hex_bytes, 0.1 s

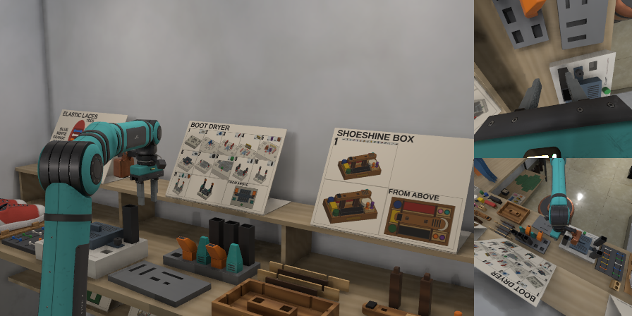R -295 470 1674, -1 100 -1, -57 -1 -82, 48. Camera 1461, 0 19 98, 100 0 0

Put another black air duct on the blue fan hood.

9067818028008008008FD
